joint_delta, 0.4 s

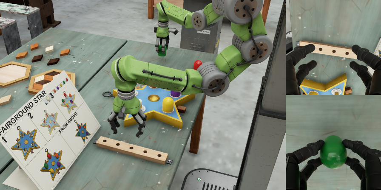R joints 34 28 6 57 144 110 20, 505 -483 78, 0 0 -100, 0 100 0, 31, tips 19 -23 145, 18 24 146, -18 24 146, -18 -24 146. L joints 30 -27 60 77 125 142 -78, 381 369 176, 0 0 -100, 99 13 0, 69, tips 19 42 147, 18 -43 147, -18 -42 147, -18 43 146. Torso joints 844. Base. Camera 30 1187 941, 28 -77 -57, -94 -34 0

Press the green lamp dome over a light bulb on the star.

R492457569562425635433485t499525489i500462481m500462481r500538481 L500500500500500500500499t500500500m500499500r500500500 B500500500
